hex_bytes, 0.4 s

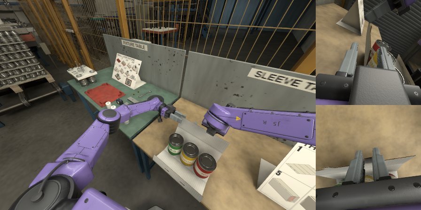R 273 446 327, 33 86 38, 76 0 -65, 19. L 140 479 426, 76 0 -65, -62 -29 -73, 40. Base. Camera 1481, 0 66 75, 100 0 0

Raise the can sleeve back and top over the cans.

8008008008087FC805E037FF8038028047EF815FFF800800800
